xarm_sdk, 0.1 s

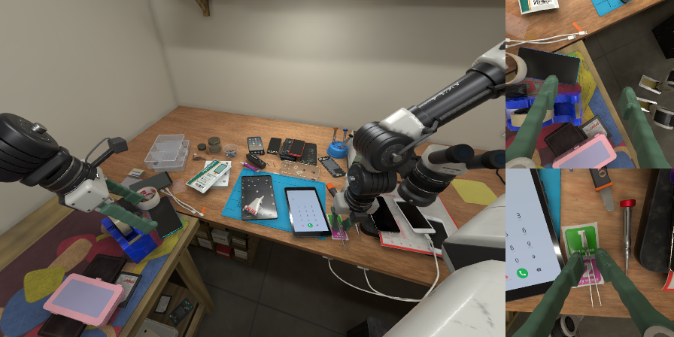R 401 -449 768, 9 -13 -99, -48 -87 7, 17. L 600 70 928, 7 -37 -93, -98 -18 0, 89. Camera 225 -38 1323, 66 -34 -67, -46 -89 0
right.set_servo_cartesian([401.2, -449.3, 767.9, 175.9, -8.0, -28.3])
right.set_gripper_position(114)
left.set_servo_cartesian([600.1, 70.5, 928.5, 179.9, -22.0, -79.7])
left.set_gripper_position(613)

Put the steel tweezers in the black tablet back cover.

right.set_servo_cartesian([401.2, -449.3, 764.0, 175.9, -8.0, -28.5])
right.set_gripper_position(53)
left.set_servo_cartesian([600.8, 70.1, 928.0, 179.9, -21.9, -79.7])
